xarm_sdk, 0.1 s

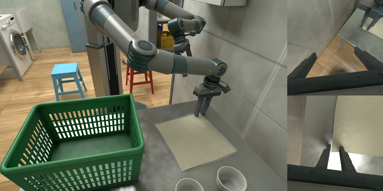R 684 -200 15, -6 -8 -99, -63 -77 10, 30. L 544 -15 153, 42 0 -91, 0 -100 0, 128. Camera 764 -921 589, -41 71 -57, 86 50 0
right.set_servo_cartesian([684.2, -200.0, 14.5, 174.3, 0.0, -39.5])
right.set_gripper_position(196)
left.set_servo_cartesian([544.2, -15.5, 153.3, 179.9, -24.9, 0.1])
left.set_gripper_position(850)

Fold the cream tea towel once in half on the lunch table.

right.set_servo_cartesian([682.6, -203.0, 12.3, 174.3, 0.1, -39.5])
right.set_gripper_position(143)
left.set_servo_cartesian([545.1, -16.0, 152.4, 179.9, -24.9, 0.1])
